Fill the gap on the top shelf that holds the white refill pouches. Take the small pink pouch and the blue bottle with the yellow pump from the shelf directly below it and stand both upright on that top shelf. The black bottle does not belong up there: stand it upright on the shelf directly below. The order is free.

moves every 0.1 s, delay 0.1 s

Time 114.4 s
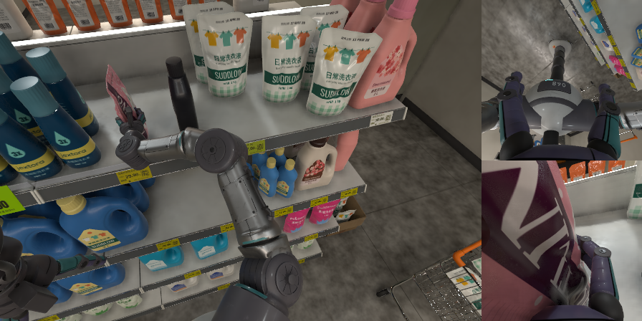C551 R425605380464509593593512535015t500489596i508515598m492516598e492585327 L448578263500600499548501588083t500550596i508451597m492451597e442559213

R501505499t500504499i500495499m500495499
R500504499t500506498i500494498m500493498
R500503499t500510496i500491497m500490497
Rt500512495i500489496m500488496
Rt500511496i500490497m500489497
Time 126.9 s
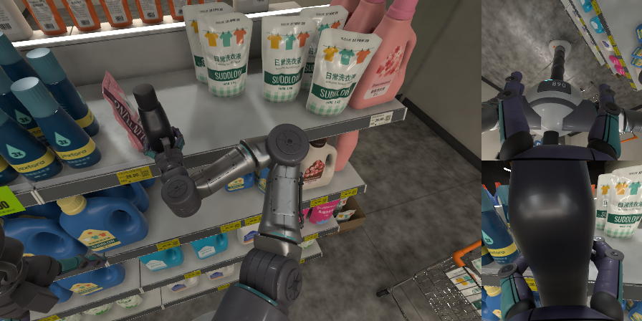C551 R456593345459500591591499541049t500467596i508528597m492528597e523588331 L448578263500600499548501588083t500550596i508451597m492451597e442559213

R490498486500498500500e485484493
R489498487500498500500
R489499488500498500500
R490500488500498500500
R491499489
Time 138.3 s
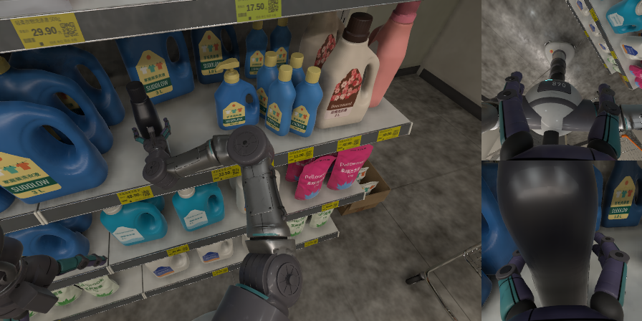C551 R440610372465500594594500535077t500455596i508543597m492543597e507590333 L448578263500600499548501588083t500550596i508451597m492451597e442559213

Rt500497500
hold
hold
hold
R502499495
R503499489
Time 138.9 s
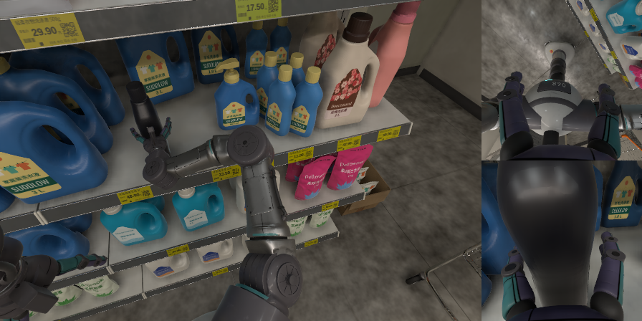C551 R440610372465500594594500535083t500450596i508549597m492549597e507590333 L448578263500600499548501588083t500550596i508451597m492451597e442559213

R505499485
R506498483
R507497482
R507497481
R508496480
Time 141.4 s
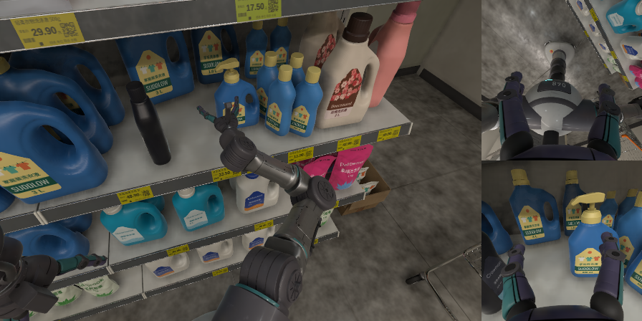C551 R487594375470500596596500530083t500450596i508549597m492549597e545625325 L448578263500600499548501588083t500550596i508451597m492451597e442559213

R522498514
R518499514500501500500
R514499514
R509500514
R506500514
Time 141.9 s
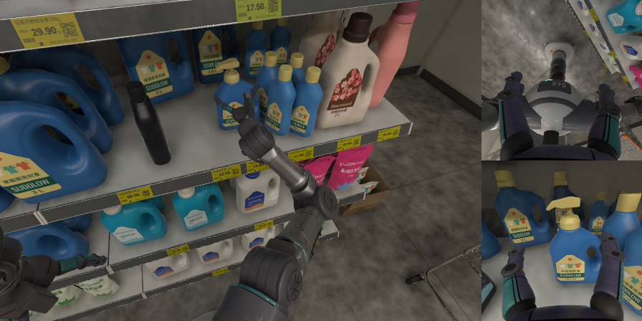C551 R498593383472500596596500528083t500450596i508549597m492549597e548629321 L448578263500600499548501588083t500550596i508451597m492451597e442559213

R503500514
R501499513
R500499512
R499500510
R499500506
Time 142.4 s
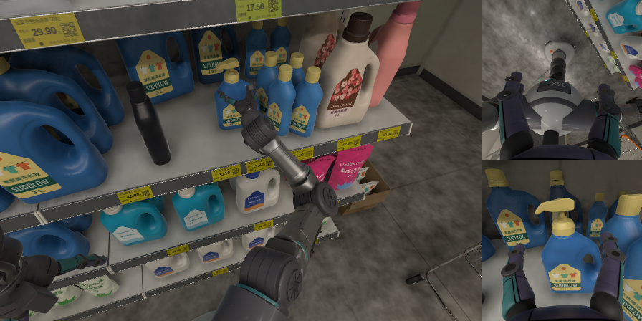C551 R499593390472500596596500528083t500450596i508549597m492549597e547627323 L448578263500600499548501588083t500550596i508451597m492451597e442559213

hold
hold
hold
R499500503
R498500507
R497500510
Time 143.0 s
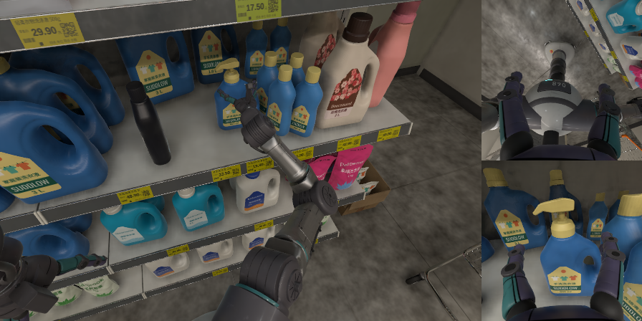C551 R499593392472500596596500528083t500450596i508549597m492549597e547626323 L448578263500600499548501588083t500550596i508451597m492451597e442559213

R497501512
R496501514
R495500515
R495500515
R496500515
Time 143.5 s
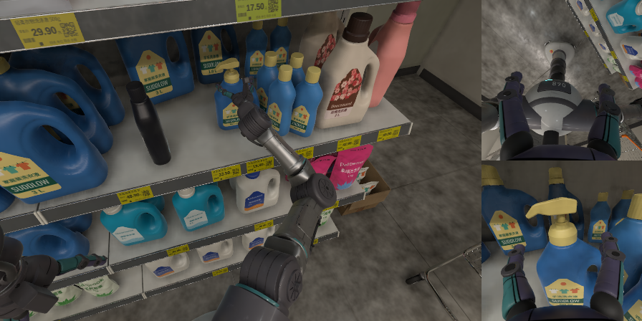C551 R497594398472500596596500528083t500450596i508549597m492549597e545622326 L448578263500600499548501588083t500550596i508451597m492451597e442559213

R496500515
R497500514
R498500511
R498500508
hold
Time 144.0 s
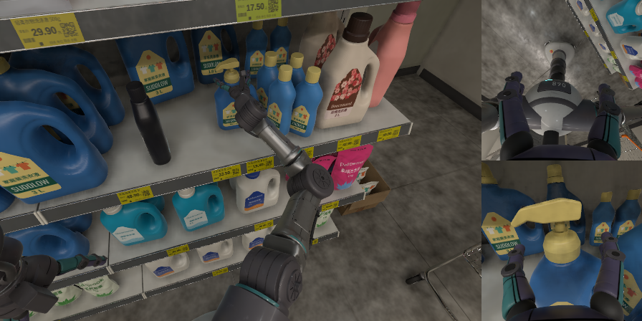C551 R495594406472500596596500528083t500450596i508549597m492549597e542617328 L448578263500600499548501588083t500550596i508451597m492451597e442559213

R500499501
R500499500
hold
Rt500503500i500498500m500498500
Rt500506500i500495500m500494500
Rt500509500i500492500m500491500
Rt500510500i500490500m500490500
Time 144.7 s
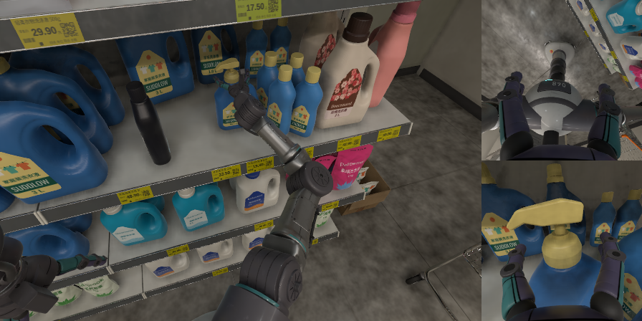C551 R495594408472500596596500528083t500453596i508547597m492547597e542616329 L448578263500600499548501588083t500550596i508451597m492451597e442559213

Rt500510500i500489500m500489500
Rt500509500i500489500m500489500
Ri500489500m500488500
Rt500505500i500489500m500488500
Rt500505500i500489500m500489500
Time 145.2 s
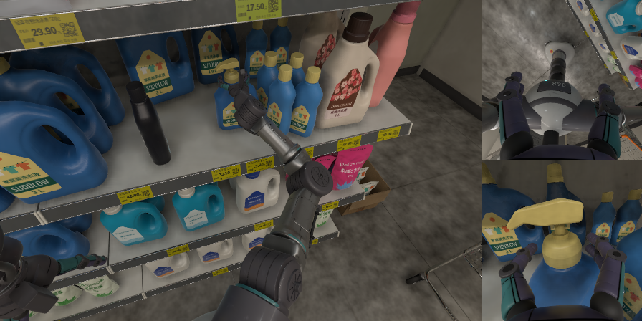C551 R495594408472500596596500528054t500466596i508532597m492531597e542616329 L448578263500600499548501588083t500550596i508451597m492451597e442559213

Rt500506500i500496500m500495500
Rt500507500i500495500m500501500
Rt500508500m500501500
Rt500504500i500493499m500493499
Rt500519495i500481494m500478494
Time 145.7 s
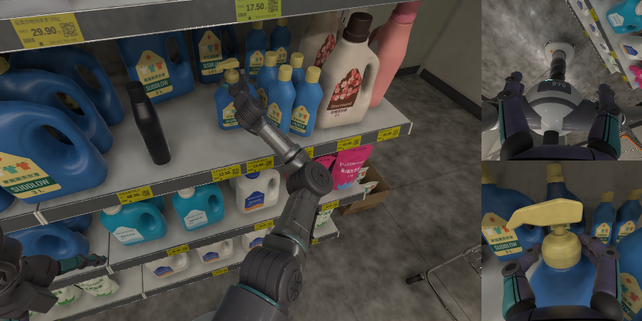C551 R495594408472500596596500528041t500473596i508524597m492527597e542616329 L448578263500600499548501588083t500550596i508451597m492451597e442559213

Rt500531486i500471488m500468488
Rt500535482i500470486m500468486
Rt500537480i500468485m500466485
hold
hold
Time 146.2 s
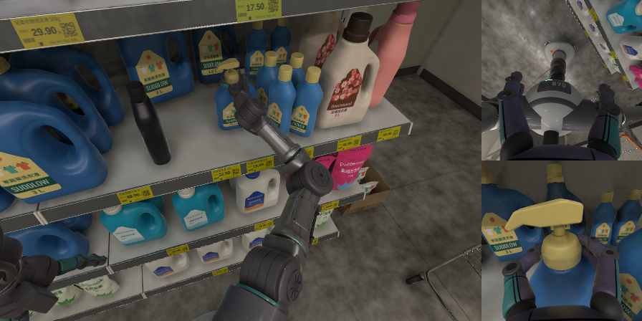C551 R495594408472500596596500528036t500475596i508521596m492524597e542616329 L448578263500600499548501588083t500550596i508451597m492451597e442559213

R500497499
R499495499
R499491499500500501500
R498487497
R496486496
R495488495
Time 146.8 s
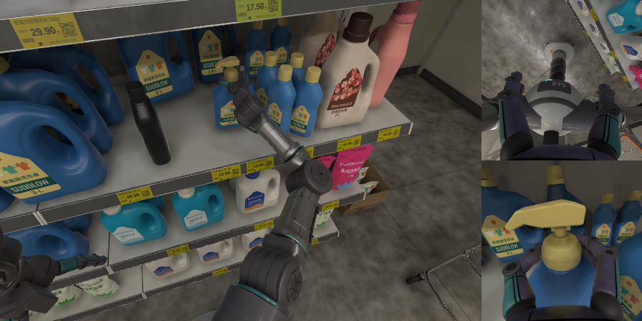C551 R494591407472501596596501528036t500475596i508521596m492523597e541614329 L448578263500600499548501588083t500550596i508451597m492451597e442559213

R494488494
R492489493
R492491492
R492494491
R493495492
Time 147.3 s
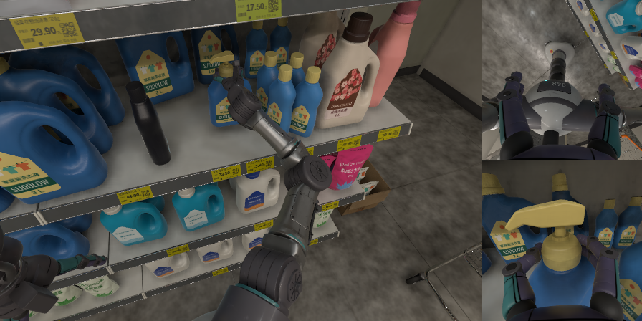C551 R491587405472501596596501528036t500475596i508521596m492523597e540612330 L448578263500600499548501588083t500550596i508451597m492451597e442559213

R494496494
hold
hold
hold
R500496496
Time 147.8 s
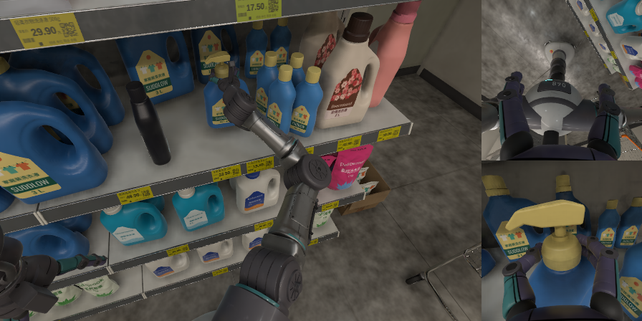C551 R489586403472501596596501528036t500475596i508521596m492524597e540611330 L448578263500600499548501588083t500550596i508451597m492451597e442559213

R500496493
R499496490
R499496489501500499500
R499495488
R499494487
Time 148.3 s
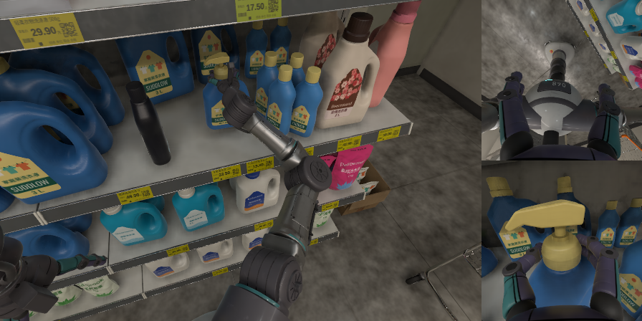C551 R488585399472500596596500528036t500475596i508521596m492523597e540612330 L448578263500600499548501588083t500550596i508451597m492451597e442559213

R498494486
R497495485
R497495483
R498494482
R498494481
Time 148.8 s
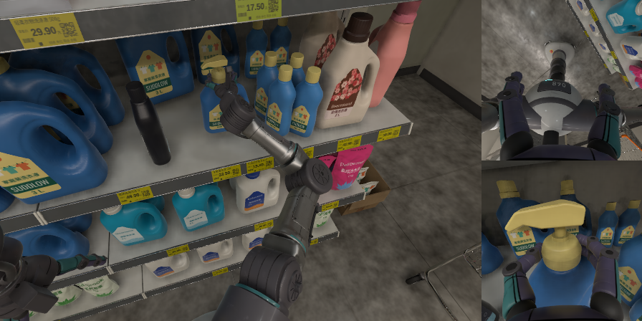C551 R487584393472500596596500528036t500475596i508521596m492524597e541614329 L448578263500600499548501588083t500550596i508451597m492451597e442559213

R497495480
R496494480
R495493480
R495493479
R495493479501499499500
